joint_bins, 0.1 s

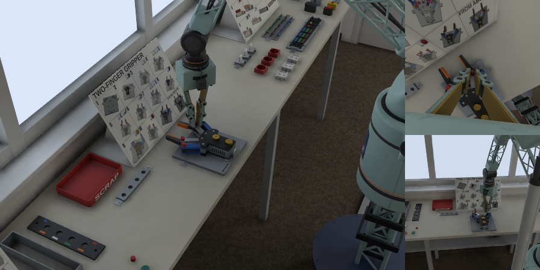R joints -16 46 112 0 22 56, 719 202 879, 0 0 -100, -65 -76 0, 13. Torso joints 192. Base. Camera -1 1554 2105, 35 -68 -65, -89 -46 0

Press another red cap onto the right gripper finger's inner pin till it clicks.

128 128 128 128 128 128 34 128 128 128 128
